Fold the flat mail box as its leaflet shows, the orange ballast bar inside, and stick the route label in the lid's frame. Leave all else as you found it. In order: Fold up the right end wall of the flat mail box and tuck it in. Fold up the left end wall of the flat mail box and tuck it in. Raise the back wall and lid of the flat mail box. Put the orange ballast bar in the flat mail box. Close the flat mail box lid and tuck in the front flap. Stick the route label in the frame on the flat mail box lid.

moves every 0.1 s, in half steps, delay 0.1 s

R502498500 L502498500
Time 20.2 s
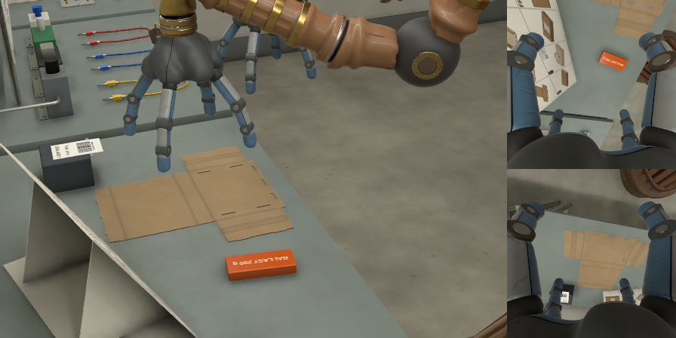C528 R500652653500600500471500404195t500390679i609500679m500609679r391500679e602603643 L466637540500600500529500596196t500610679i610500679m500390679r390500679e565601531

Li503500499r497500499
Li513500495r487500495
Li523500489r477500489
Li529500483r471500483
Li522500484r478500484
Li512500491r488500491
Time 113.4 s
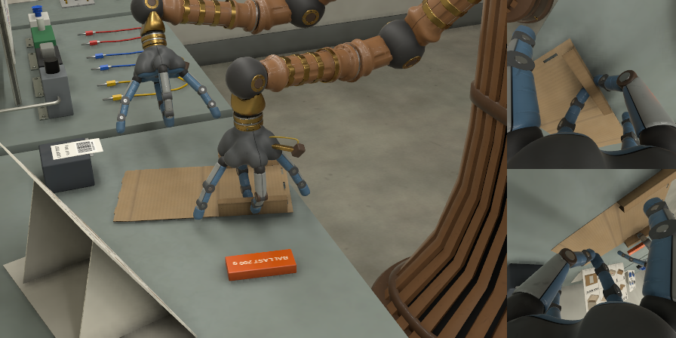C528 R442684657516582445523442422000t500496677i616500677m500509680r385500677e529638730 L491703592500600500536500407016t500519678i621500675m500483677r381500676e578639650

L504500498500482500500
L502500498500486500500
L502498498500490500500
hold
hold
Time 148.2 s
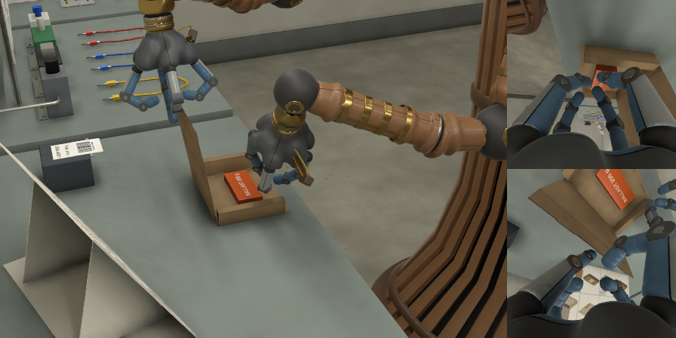C528 R452658606507599487528486405015t500500679i534500632m500534632r466500632e516613690 L503690596483586549459539418038t500525679i514500679m500467679r486500679e614659575

L508532488512510508500t500494500m500513500
L504530496508504504500t500500499i499500500m500506500r501500500
L502520502t500496498i494500497m500504497r507500497
L502512506t500498500i501500500m500503499r500499500
L502508506t500501500i499500499m500502499r501500499
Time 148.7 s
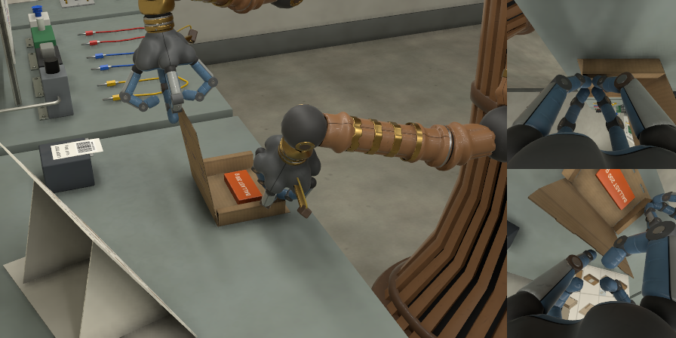C528 R452658606507599487528486405015t500500679i534500632m500534632r466500632e516613690 L504697593482579559448544426013t500515678i512500678m500482678r488500678e617660575

L502506506t500499499i494501496m500508497r506501496
L502506506t500495497i487501493m500513493r513501493
Lt500494497i487501493m500514493r513501493
Lt500494497i487501493m500513493r513501493
R504498504 Li488501493m500512493r512501493
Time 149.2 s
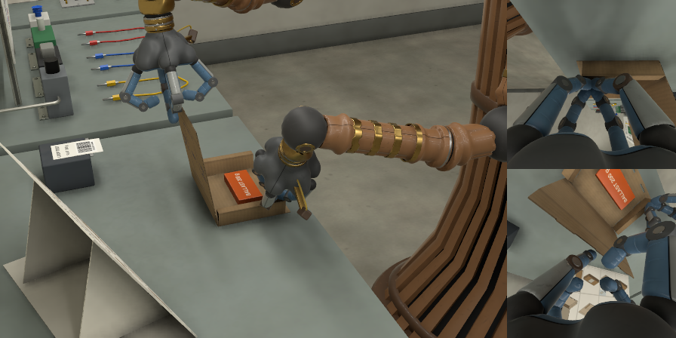C528 R452658606507599487528486405015t500500679i534500632m500534632r466500632e516613690 L504698593482579559448543426004t500511676i509499677m500487676r491499677e617660576

R516494507498500500500 Lt500495497i489501493m500511494r511501493
R530492511496500502500 Lt500496498i490501494m500510495r510501494
R539490516496500504500 Lm500509495
R545492520496500502500 Li491501495r509501495
R551496520496500502500
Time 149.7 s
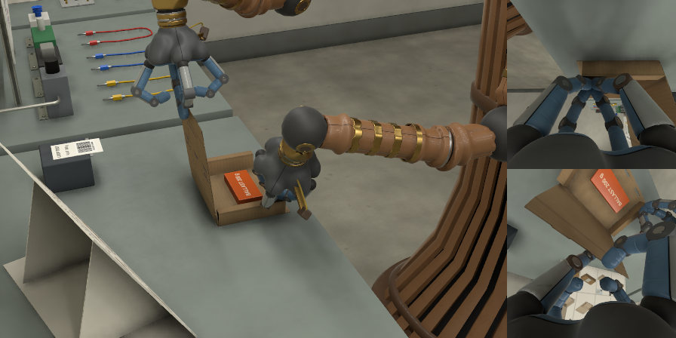C528 R457657608505599485528484405015t500500679i534500632m500534632r466500632e518619694 L504698593482579559448543426004t500511676i509499677m500487677r491499677e617660576

R553500518494498502500 Lt500497498i492501495m500508495r508501495
R553502516494498502500
R549504518496500502500
R549508516498500502500
R545512516496500502500 Lt500496498i490501494m500510495r510501494
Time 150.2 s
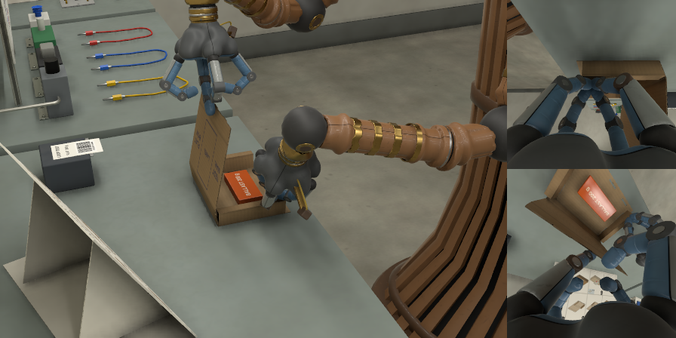C528 R472657613501598479529480406015t500500679i534500632m500534632r466500632e527632702 L504698593482579559448543426005t500511676i510499677m500487677r490499677e617660576

R540512514 Lt500495498i489501494m500510494r511501494
R536510513498500500500 L504502504m500511494
R530512511498498502500 L508492494
R526514511498498502500e515516517 L513482480i490501494m500510495r510501494
R526516511496500502500 L513478464498498498500t500495497i491500494m500509495r509500494
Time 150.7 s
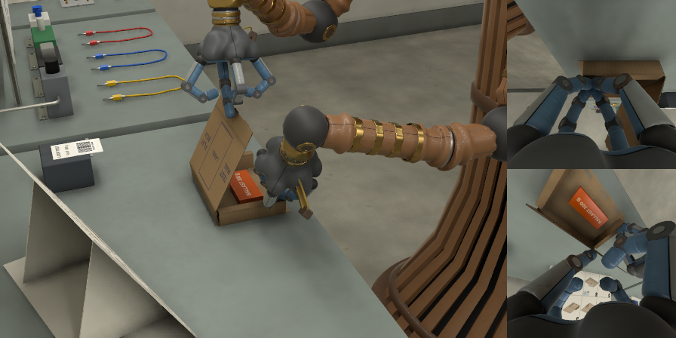C528 R482661616499597476530478407014t500500679i534500632m500534632r466500632e535641707 L505697592482579559449543426005t500512677i509500677m500487677r491500677e617660576

R528520511 L512478450494494494500t500496498i492500495m500508496r508500495
R532530511496500502500 L509476432490492490500t500497498i493500496m500507496r507500496
R534538513496500504500 L503472420488488488500
R536544513494498504500 L481470431489484484500i494500496m500506496r506500496
R534546513494498504500 L456472450487480477500e440450438
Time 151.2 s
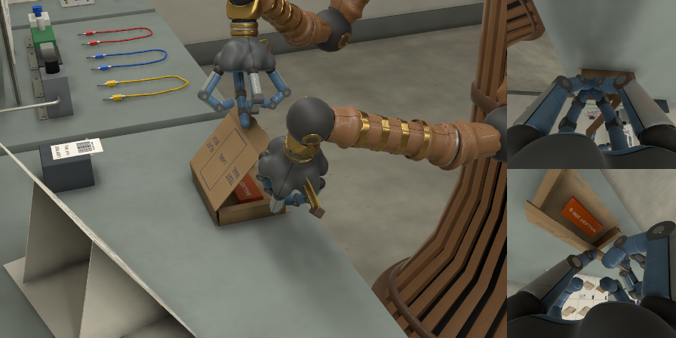C528 R490669618496596472531475408014t500500679i534500632m500534632r466500632e544649712 L507690574484584552459542419005t500512677i510500677m500487677r490500677e616657568

R530548511494500504500 L439474472485480475500i493500496m500507496r507500496
R524550511494500504500 L432476487485480477500t500496498i492500495m500508496r508500495
R520552509494500504500 L428480511487480479500t500495498i491500495m500509495r509500495
R518550509494500504500 L429486535487482481500
R518548507496500504500 L438496562487486485500
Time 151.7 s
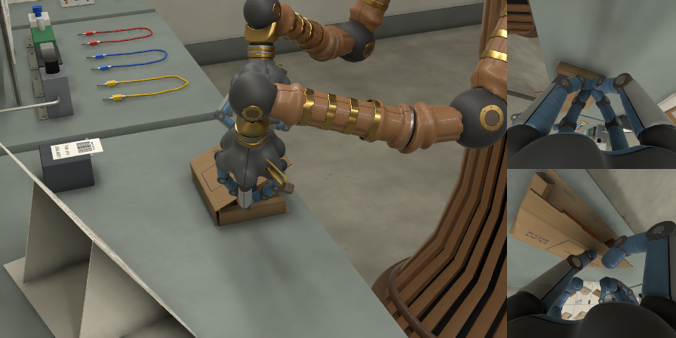C528 R496683620493594467532470410014t500500679i534500632m500534632r466500632e560659717 L489685569495592539484538409005t500512677i510500677m500487677r490500677e596642557

R518544509496500504500 L447502580488492490500
R516538509496498504500 L451504588492494492500t500496498i492500496m500507496r508500496
R512532506496498504500 L451502586492494492500t500497498i493500496r507500496
R506524502496500504500 L457504580492496492500m500506497
R504516502 L463504569494496494500i494500496r506500496
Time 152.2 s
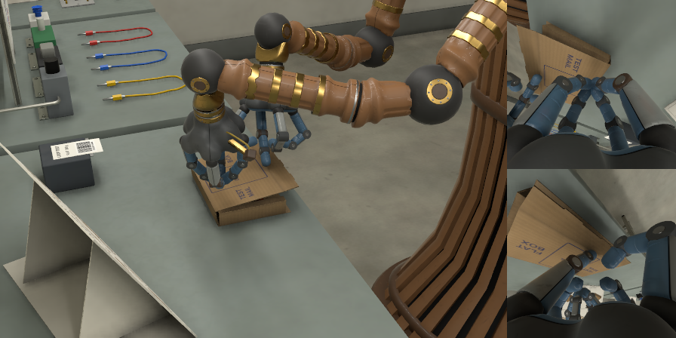C528 R500694621491592463534468412014t500500679i534500632m500534632r466500632e573664719 L474686590504595530495531405005t500512677i510500677m500487677r490500677e577633564

R504506502 L478502541t500497499m500506497r506500497
Rt500499500
Lt500497498r506500496
Lt500497498
L502500502t500498499i495501497m500505497r505501497
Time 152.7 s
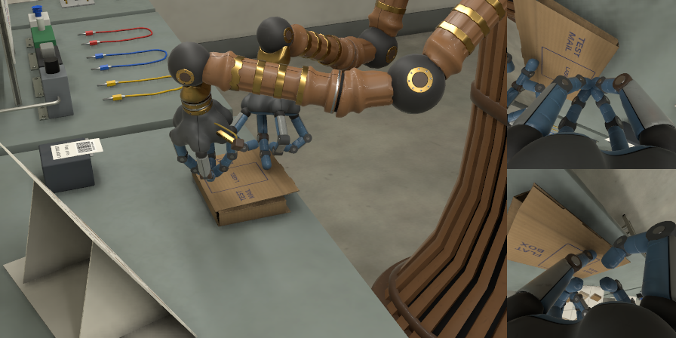C528 R500695621490592462534467412015t500500678i534500632m500534632r466500632e575664719 L470687598506596529497529404006t500512677i510499677m500487677r490499677e570630570

R506500502 L497506514t500497499i494501497m500506497r506500497
R510502504498500502500t500501500 L493510530t500496498i493500496m500507496r507500496
R514502507 L488516542t500496498i493500496
R518502507498500504500 L488522546t500497498r506500496
R520502507t500499501 L493528534i494500497m500506497
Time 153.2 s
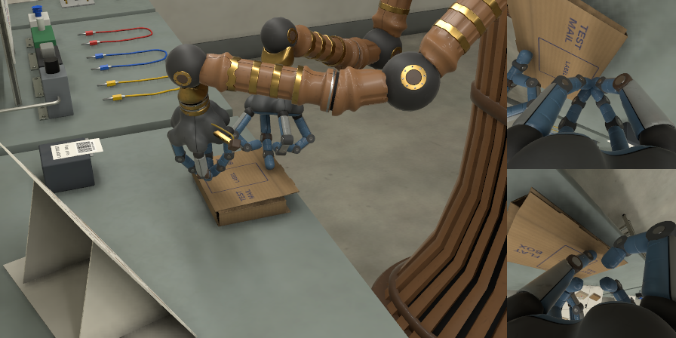C528 R502696622489592461535467412014t500501678i534500632m500534632r466500632e578665719 L467690604506596529497529404006t500512677i510500677m500487677r490500677e568629573

R520502507 L497530516r506500497
R516502505 L502524504
R514502505500500502500t500499500 L502516500i493500496m500507496r507500496
R512502504t500498501 L502512500
R510502502t500499500 L502508502
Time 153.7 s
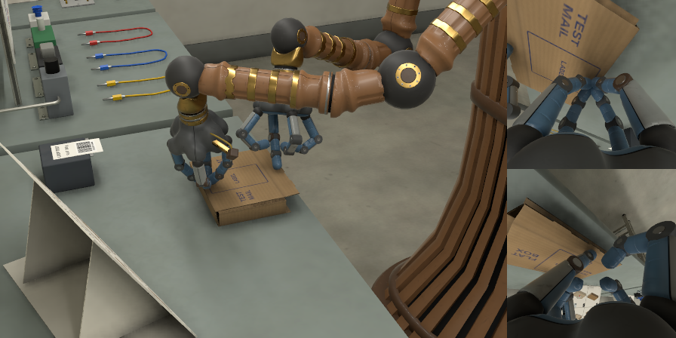C528 R506697623488591461535467412015t500500679i534500632m500534632r466500632e585667719 L466697607506596529497529404006t500512677i510500677m500487677r490500677e567630576

R506508502
R506516502 Lt500497499
R506520504
R506522504 Li493501496r507501496
R506524502
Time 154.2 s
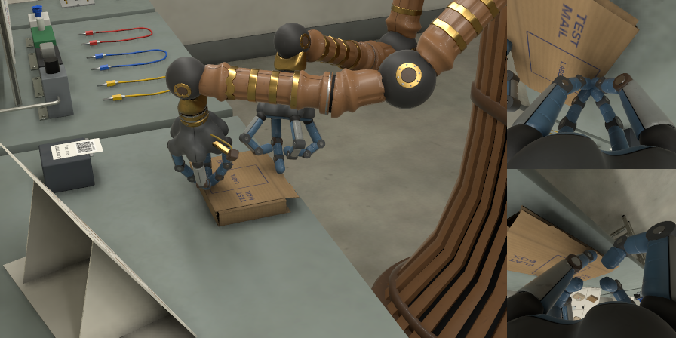C528 R508700624488591461535467412013t500502677i534500632m500534632r466500632e589667719 L466697607505596529497529404005t500511677i510499677m500487677r490499677e567630576

R504524500
R502522500 L502504502m500506497r506501497
R502520500t500495503 Li494501497
R500516502t500494503 Lt500498499
R500514502t500494504 Lr506501497
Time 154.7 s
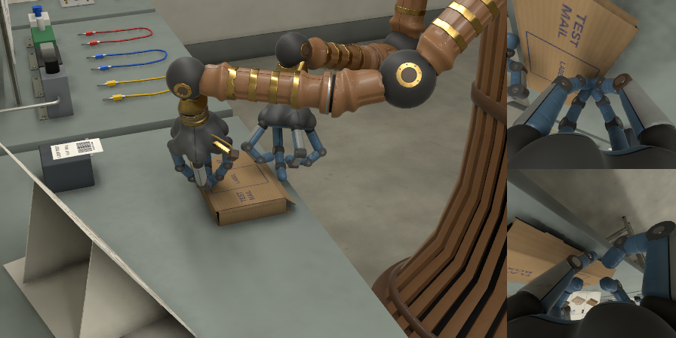C528 R508706624488591461535467412012t500502677i534500632m500534632r466500632e592668719 L466697607505596529497529404005t500511676i510499677m500487677r490499677e567630576

R500508500t500495503 Li495501497m500506497r505501497
R500504500 Lt500499499
Rt500496502 Lm500505497
hold
Lt500497499i493501496m500507496r507501496
Li492501495m500508495r508501495
Lt500496498m500509495
R496500500 L504506502
R494498500500498500500 Lm500508496
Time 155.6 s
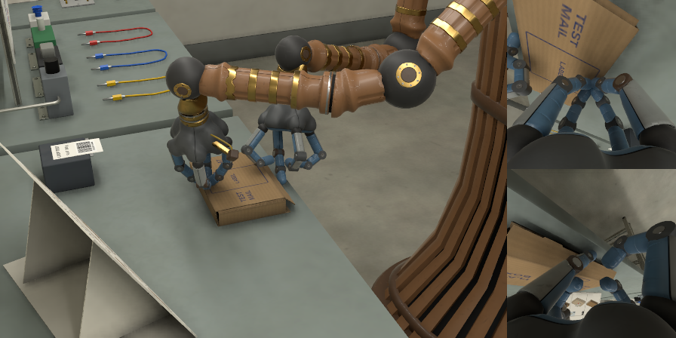C528 R508707624488591461535467412014t500500679i534500632m500534632r466500632e592668719 L466697607505596529497529404005t500511676i510499677m500487677r490499677e567630576

R492496500 L504506504t500497499
R492494500t500496502
R490494500 Li492501495
R488496500
R488496498t500499500 Li492501496
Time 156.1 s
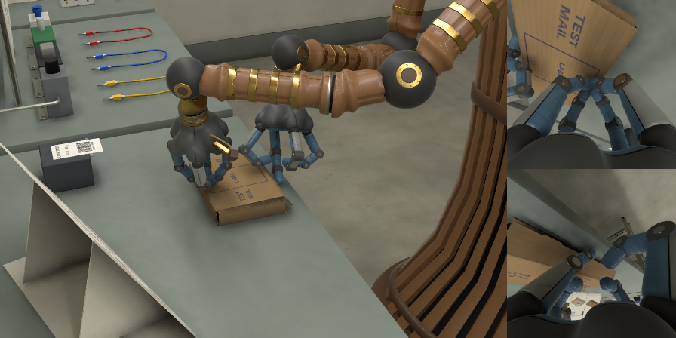C528 R507707624488591461536467413017t500498680i534500632m500534632r466500632e590668719 L466697607505596529497529404005t500511676i510499677m500487677r490499677e567630576

R490496498 Li493501496m500508496r507501496
R490496500
R490496500t500501500 Lt500498499m500507496
R490496498
R488498498
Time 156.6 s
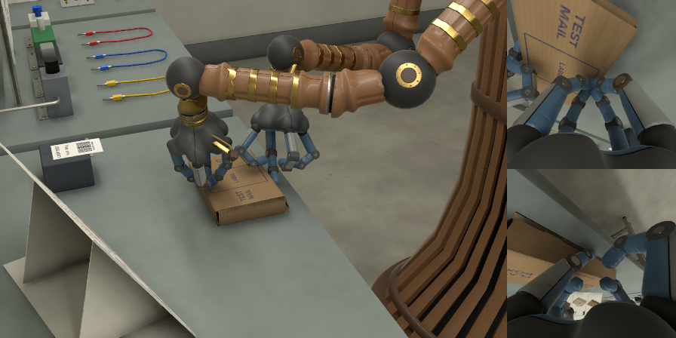C528 R504707623488591461536467413017t500497680i534500632m500534632r466500632e587667719 L466697607505596528497529404005t500511676i510499677m500487677r490499677e567630576

R490500500t500502499
R494502500 L504508502
R496504500
R498504500 Lm500508496
Rt500499500
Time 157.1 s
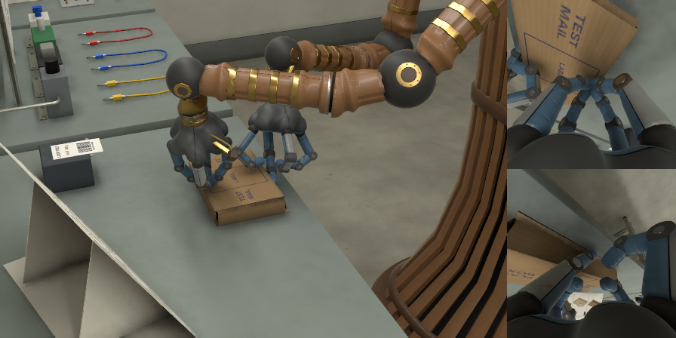C528 R503707623488591461536467413013t500501678i534500632m500534632r466500632e585667719 L466697607505596528497529404005t500511676i510499677m500487677r490499677e567630576

R498502498 Lt500497499
Rt500498501
Rt500497501
Rt500497502 Lt500498499
R498498498 Lm500507496
R496496496
R492498496500500494500t500497502
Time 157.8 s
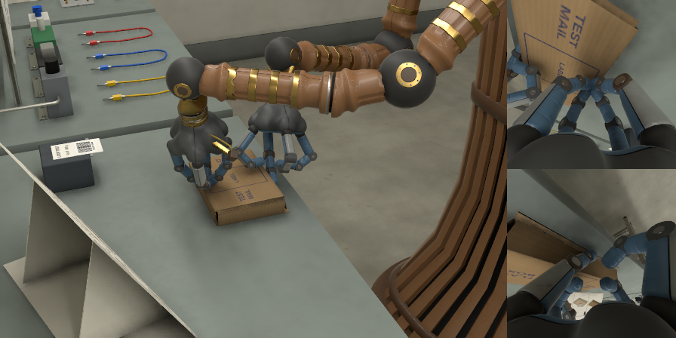C528 R503707623488591461536467413013t500501678i534500632m500534632r466500632e585667719 L466697607505596528497529404004t500510676i510499677m500486677r490499677e567630576

R490498498502500490500t500497501
R490500498505500486500 Lm500508496
R492500498505500484500
R494500498505500484500
R496500498505500486500t500497502
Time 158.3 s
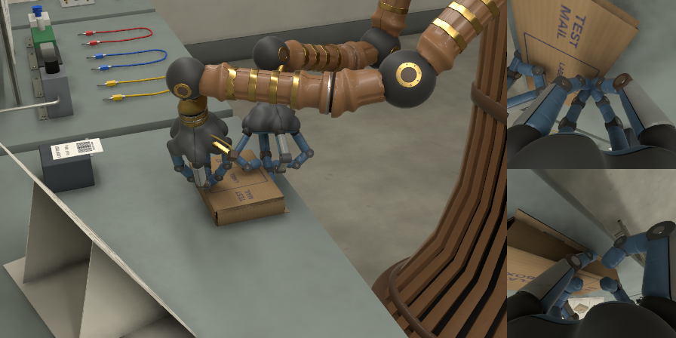C528 R502707622498593464533466412014t500501678i534500632m500534632r466500632e576665719 L466697607505596529497529404004t500510676i510499677m500486677r490499677e567630576

R496500500504500488500t500498502
R496500500502500492500t500497502
hold
Rt500497502r499499502
Rt500497502
